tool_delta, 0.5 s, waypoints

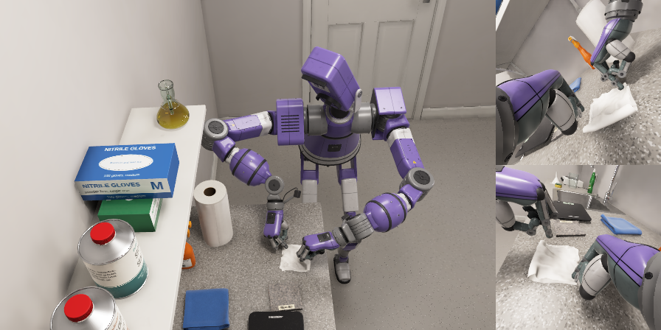R 30 1330 991, 31 92 -24, -48 -6 -87, 0, tips 21 44 80, 18 42 122, 6 44 74, -10 41 67. L 88 1290 906, -45 87 -18, 88 47 7, 0, tips 21 -44 81, 18 -48 125, 6 -44 74, -10 -40 66. Camera 1342, -5 68 73, 100 7 0

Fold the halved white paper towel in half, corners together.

R503500493t500500500i499507502m500500500r500500500 L500500500t501500500i500500500m500500501r500500500
